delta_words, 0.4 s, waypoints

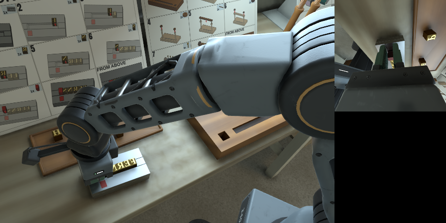R -70 559 283, 0 100 0, -44 0 90, 16. Camera 1389, 12 76 63, 99 -15 0

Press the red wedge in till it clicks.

R down 7 tipaway 0 close 15
